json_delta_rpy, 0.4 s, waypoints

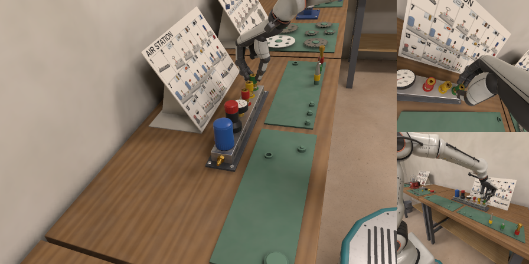R 664 -170 88, 0 1 -100, 94 -34 0, 16, tips 21 48 176, 34 84 178, 9 86 177, -14 59 80, -31 59 73. Base. Camera 396 801 598, 38 -72 -58, -92 -37 -13

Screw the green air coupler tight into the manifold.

{"arm": {"position": {"x": 0.4, "y": 0.0, "z": 0.1}, "rotation": {"roll": -0.9, "pitch": -0.1, "yaw": -26.6}, "grip": 0.00, "thumb": {"thumb_x": 1.9, "thumb_y": 16.9, "thumb_z": -5.0}, "index": {"index_x": -2.0, "index_y": -9.0, "index_z": -3.0}, "middle": {"middle_x": 0.0, "middle_y": -8.1, "middle_z": -3.0}, "ring": {"ring_x": -0.4, "ring_y": 2.8, "ring_z": -1.4}, "little": {"little_x": 0.4, "little_y": 0.5, "little_z": -0.9}}, "base": {"forward": -0.2, "left": -0.2, "turn_left": 0.0}}
